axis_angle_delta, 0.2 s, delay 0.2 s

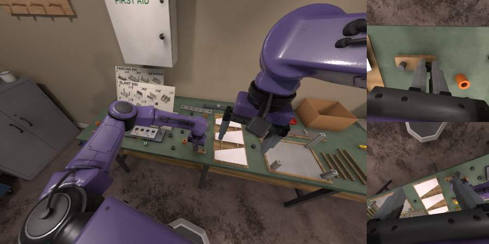R 357 -36 421, 0 0 -100, 0 100 0, 94. L 531 119 32, 0 0 -100, -2 100 0, 12. Base. Head 23 46. Camera 125 31 683, 64 27 -72, 39 -92 0

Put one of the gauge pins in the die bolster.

right position: 0.0 0.0 0.0
left position: 0.0 0.0 2.9; rotation: -0.46 -0.16 -0.87 0.1; gripper: 0.0
